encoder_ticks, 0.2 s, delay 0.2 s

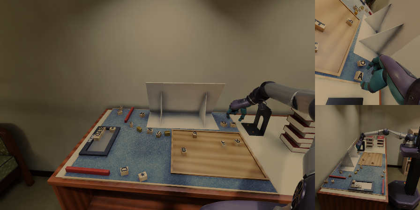R joints 36 87 66 34 -30 64 -94, 750 -132 65, 20 -6 -98, 30 96 0, 27, tips 15 18 124, 15 76 125, 6 43 74, -10 40 66, -21 39 59. Torso joints 722. Base. Camera -78 238 544, 89 8 -44, 9 -100 -1
2455,3036,2794,2434,1706,2778,982,27,15,18,124,15,76,125,6,43,74,-10,40,66,-21,39,59,722,0,0,2048

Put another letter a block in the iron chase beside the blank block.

2453,3044,2793,2431,1705,2774,977,27,15,18,124,15,76,125,6,43,74,-10,40,65,-21,39,59,722,0,0,2048
